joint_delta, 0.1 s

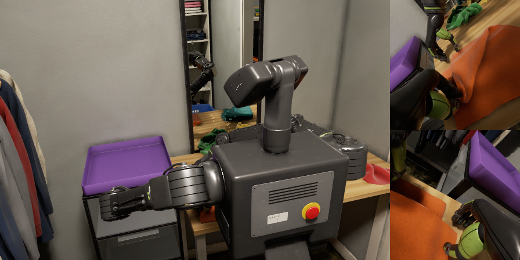R joints 84 8 -108 61 118 -40 -40, 540 71 832, 0 -2 -100, 18 98 -2, 46, tips 15 16 124, 21 77 125, 4 77 125, -13 77 122, -28 80 110. L joints 52 43 -90 137 9 -92 88, 361 109 831, 11 -1 -99, -99 5 -11, 0, tips 11 -45 122, 21 -57 127, 4 -57 126, -12 -48 121, -27 -50 110. Torso joints 407. Base. Camera -564 313 1580, 90 -18 -40, -22 -97 -6

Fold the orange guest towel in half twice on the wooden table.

R486498501493494508494501t500500500i500499500m500499500r500500500l500499500 L499500499499501502500500t508473485i499524489m501513493r500500500l500500500 B500500500
